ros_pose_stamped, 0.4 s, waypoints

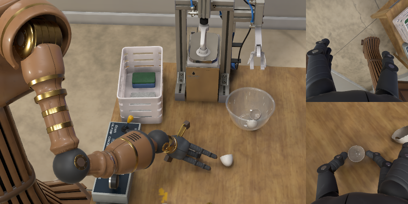R 435 -454 801, 65 9 -75, 19 -98 6, 46, tips 0 -34 145, 23 103 129, 0 30 147, -23 99 132. L 435 370 1225, 0 0 -100, 0 -100 0, 126, tips 0 76 145, 23 -74 147, 0 -74 147, -23 -74 147. Camera -341 -1359 2197, 41 59 -69, 79 -61 -5
right_pose: {position: {x: 0.4346, y: -0.4543, z: 0.8014}, orientation: {x: -0.930, y: -0.101, z: -0.352, w: 0.008}}
right_gripper: {position: 0.0461}
right_thumb: {thumb_x: 0.0000, thumb_y: -0.0338, thumb_z: 0.1449}
right_index: {index_x: 0.0230, index_y: 0.1028, index_z: 0.1289}
right_middle: {middle_x: 0.0000, middle_y: 0.0300, middle_z: 0.1465}
right_ring: {ring_x: -0.0230, ring_y: 0.0995, ring_z: 0.1320}
left_pose: {position: {x: 0.4350, y: 0.3704, z: 1.2245}, orientation: {x: -1.000, y: 0.000, z: 0.001, w: 0.000}}
left_gripper: {position: 0.1261}
left_thumb: {thumb_x: 0.0000, thumb_y: 0.0758, thumb_z: 0.1449}
left_index: {index_x: 0.0230, index_y: -0.0741, index_z: 0.1465}
left_middle: {middle_x: 0.0000, middle_y: -0.0741, middle_z: 0.1465}
left_ring: {ring_x: -0.0230, ring_y: -0.0741, ring_z: 0.1465}

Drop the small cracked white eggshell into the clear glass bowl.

right_pose: {position: {x: 0.4345, y: -0.4544, z: 0.8015}, orientation: {x: -0.931, y: -0.101, z: -0.352, w: 0.008}}
right_gripper: {position: 0.0317}
right_thumb: {thumb_x: 0.0000, thumb_y: -0.0262, thumb_z: 0.1449}
right_index: {index_x: 0.0230, index_y: 0.1033, index_z: 0.1281}
right_middle: {middle_x: 0.0000, middle_y: 0.0221, middle_z: 0.1465}
right_ring: {ring_x: -0.0230, ring_y: 0.1023, ring_z: 0.1293}
left_pose: {position: {x: 0.4351, y: 0.3703, z: 1.2245}, orientation: {x: -1.000, y: 0.000, z: 0.000, w: 0.000}}
